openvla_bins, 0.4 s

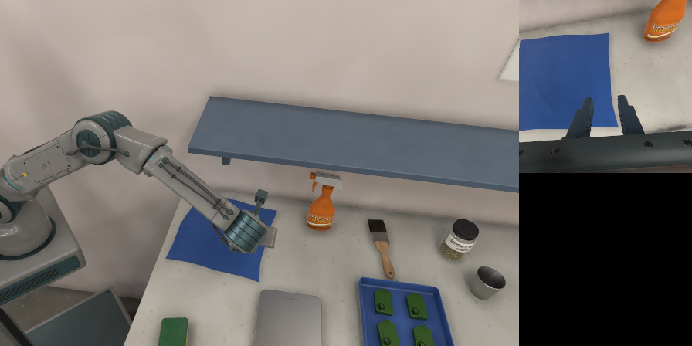R -7 163 962, 10 20 97, 97 19 -14, 32. Camera 1811, 6 -74 -67

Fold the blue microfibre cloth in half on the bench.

126 152 149 128 128 128 73
